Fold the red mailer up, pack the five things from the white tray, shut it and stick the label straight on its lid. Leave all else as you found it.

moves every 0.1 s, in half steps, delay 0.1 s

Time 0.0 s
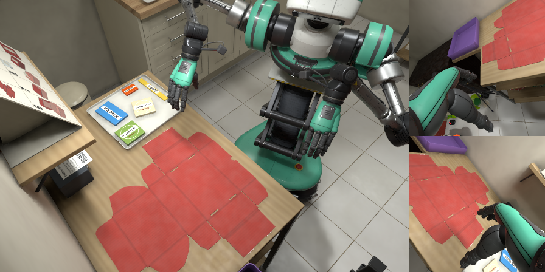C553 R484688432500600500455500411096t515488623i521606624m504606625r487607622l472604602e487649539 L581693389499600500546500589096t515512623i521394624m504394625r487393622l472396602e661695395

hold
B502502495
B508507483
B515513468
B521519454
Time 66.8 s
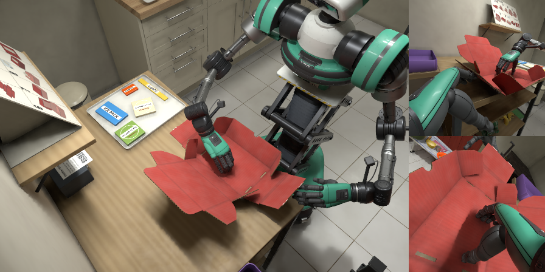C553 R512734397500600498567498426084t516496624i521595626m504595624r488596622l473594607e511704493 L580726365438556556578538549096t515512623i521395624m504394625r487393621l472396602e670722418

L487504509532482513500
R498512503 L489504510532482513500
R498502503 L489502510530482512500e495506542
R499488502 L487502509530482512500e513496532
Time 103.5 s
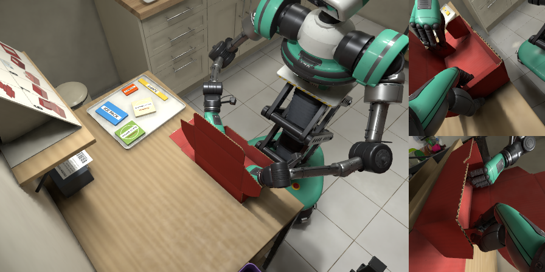C553 R501725402459582461546482413000t515538623i521549624m503552626r488554620l472549609e518712521 L539736370508599491563488423003t518464624i522445621m504446620r488448615l475450605e626700373

Ll504506496
L499510497
Rt506517494i498485492m500497498r500496498
Rt502506498i499495497m500499499r500499499 L499510497500496500500
Rt500499500i500501500m500501500r500501500l500501500
Rt500499500m500501500r500501500l500502500
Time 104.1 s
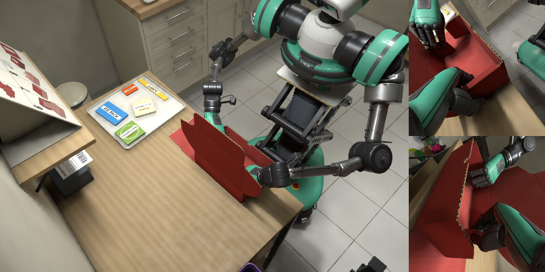C553 R501726402459582461546482413000t514537624i521550624m503553626r488555619l471550609e518712521 L539736370509599491563488423003t518464624i522446621m504447620r488448615l476451605e626700373

Rt501499500i500502500m500502500r500502500l500502500
Rt501498500i500502500m500503500r500503500l501503500
Rt501495500i501508501m500507500r500506501l502508500
Rt501488500i500514501m500513500r500510501l503519500
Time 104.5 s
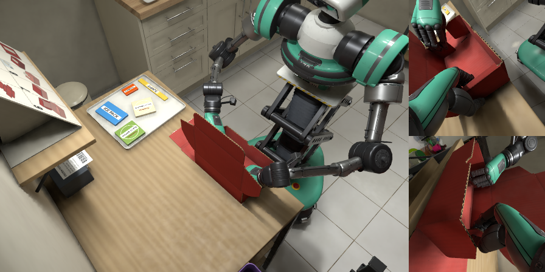C553 R501726403459582461546482413007t515533624i521554625m503556626r488558620l470554609e518712521 L539736370509599491563488423003t518464624i522446621m504447620r488448615l476451605e626700373

Rt500491501i500513501m501511500r500510502l504519499
R498502499t500494500l502510499
Rt500498500r499502501
Rl499499501
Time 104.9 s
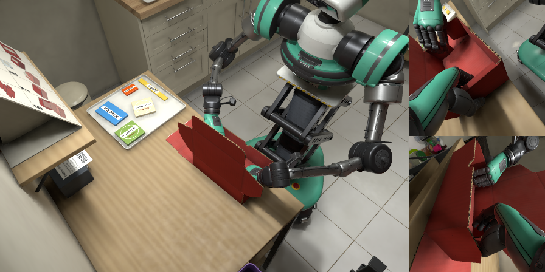C553 R501727403459583462546482413028t515524624i521566626m504567626r488568621l473571609e518712521 L538736370509599491563488423003t518464624i522445621m504447620r488449614l476452604e626700373

hold
hold
R500496500
R511468509
R520438517
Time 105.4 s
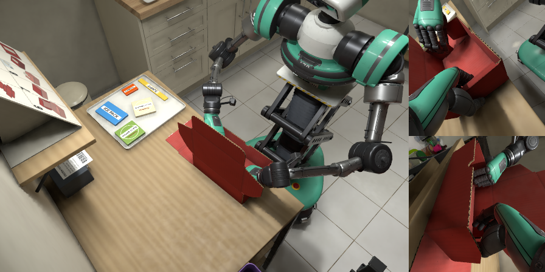C553 R501726403459583462546482413029t515523624i521567626m504567626r487568622l472570610e518712522 L538736370509599491563488424003t518464624i522445621m504447620r488449614l476452604e626700373

R522416521
R523410517499498497500t500501501e481486488
R530432505497490493500t500503501
R541460491493480489500t500503500
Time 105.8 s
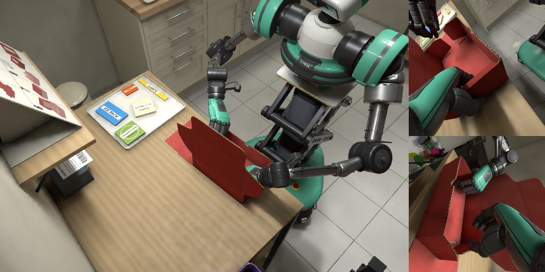C553 R506710407460583461547482413029t515523624i521567626m504567626r487568622l472570610e515709521 L538736370509599491563488424003t518464624i522445621m504447620r489449614l476453604e626700373

R548480480491472485500
R553492476487470483500
R555498476487468483500
R555498476488468481500
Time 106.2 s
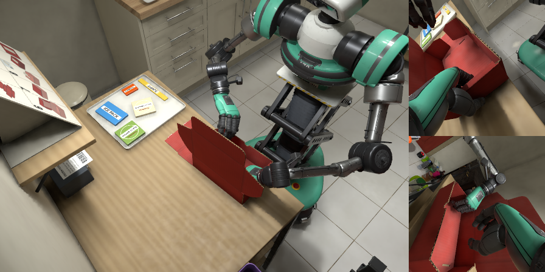C553 R517704403477583449559471425026t515526624i521567626m504567626r487568622l472570610e514710518 L538736370509599491563488424003t518464624i522445621m504447620r489449614l476453604e626700373

R554498475488468481500
R554500475487468480500
R553502472487468480500
R552504469487468483500
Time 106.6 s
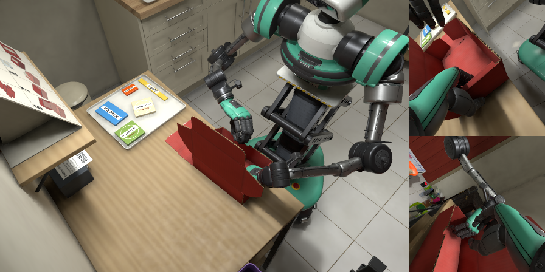C553 R532704397505578438571454447026t515526624i521567626m504567626r487568622l472570610e518713511 L538736370509599491563488424003t518464624i522445621m504447620r489449614l476453604e626700373

R548506464487470483500
R546510460488470481500
R544514457488468481500
R541514453487470483500
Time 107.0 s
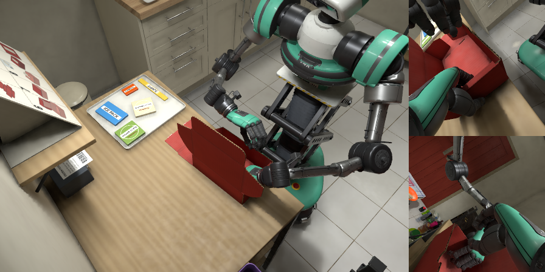C553 R543705389531570436574440470026t515526624i521567626m504567626r487568622l472570610e523716499 L538736370509599491563488424003t518464624i522445621m504447620r489449614l476453604e626700373

R547516444493480489500
R550518444496492495500e511490453
R532512464e498490477
hold
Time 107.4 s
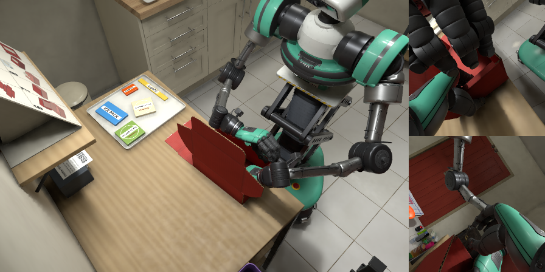C553 R554708378544564437573434483026t515526624i521567626m504567626r487568622l472570610e526715488 L538736370509599491563488424003t518464624i522445621m504447620r489449614l476453604e626700373

hold
Ll503505497
Lr501506496l503506496
Lr501507496
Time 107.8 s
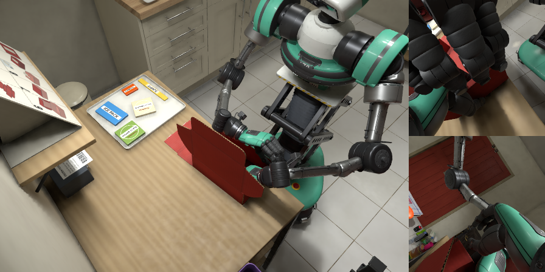C553 R554708377543564436573434483026t515526624i521567626m504567626r487568622l472570610e526715489 L538736370509599491563488424003t518464624i522445621m504447620r489450614l477453603e626700373

Ll503506496
R497502498
Ll503505496
hold
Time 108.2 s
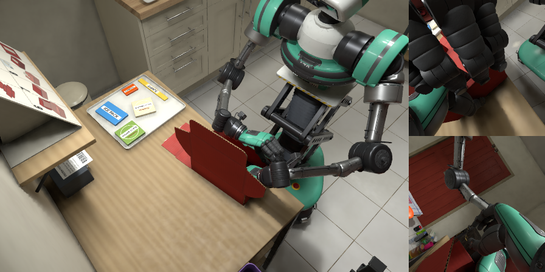C553 R554709377543564436573434482026t515526624i521567626m504567626r487568622l472570610e526715489 L538736370509599491563488424002t519464624i522445621m504448620r489451613l477456602e626700373

hold
R495506504
R491516506
R492522505
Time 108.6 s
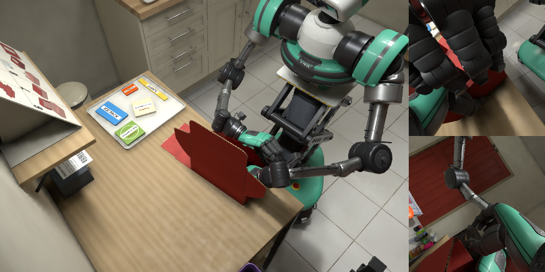C553 R554709377543564436573434482026t515526624i521567626m504567626r487568622l472570610e526715489 L538736370509599491563488424002t519464624i522445621m504448620r489451613l477456602e626700373

R497522501
R501526498
R501528498t502494502
R501526498503500499500t504490503
